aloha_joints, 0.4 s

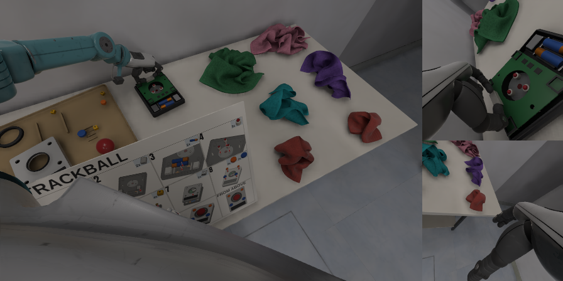R joints -7 53 26 130 54 -84 18, 392 -410 189, 0 0 -100, 100 0 0, 96, tips 15 -12 123, 21 106 124, 4 106 125. L joints 70 57 -89 61 112 -27 -52, 586 438 35, 15 14 -98, -82 57 -4, 16, tips 19 -25 107, 19 -67 108, 7 -45 63. Torso joints 330. Base. Head 20 60. Camera 123 23 569, 47 17 -87, 34 -94 0
[1.221, 0.989, -1.561, 1.066, 1.949, -0.467, -0.903, 0.17, 0.019, -0.025, 0.107, 0.019, -0.067, 0.108, 0.007, -0.045, 0.063, -0.118, 0.931, 0.461, 2.273, 0.938, -1.470, 0.323, 1.00, 0.015, -0.012, 0.123, 0.021, 0.106, 0.124, 0.004, 0.106, 0.125, 0.330, 0.000, 0.000, 0.000, 0.349, 1.049]

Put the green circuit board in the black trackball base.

[1.185, 0.904, -1.445, 0.858, 2.108, -0.674, -1.114, 0.01, 0.018, -0.040, 0.100, 0.021, -0.050, 0.100, 0.007, -0.045, 0.062, -0.119, 0.931, 0.462, 2.273, 0.938, -1.470, 0.322, 1.00, 0.015, -0.012, 0.123, 0.021, 0.106, 0.124, 0.004, 0.106, 0.125, 0.330, 0.000, 0.000, 0.000, 0.348, 1.051]
